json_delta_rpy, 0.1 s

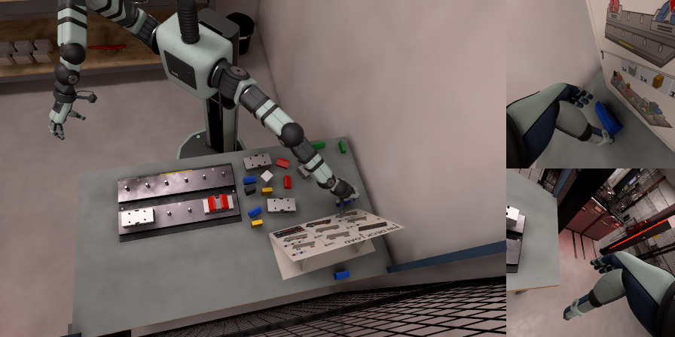R 539 -158 1178, 0 0 -100, 100 0 0, 81, tips 13 -10 103, 18 89 104, 3 90 105, -11 90 102. L 65 820 926, 1 0 -100, 75 -66 1, 70, tips 12 2 105, 18 -80 105, 3 -80 106, -11 -81 102. Base. Camera 689 636 2129, -38 -17 -91, -56 82 8

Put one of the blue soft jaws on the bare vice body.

{"left": {"position": {"x": 0.7, "y": -0.2, "z": -6.1}}}
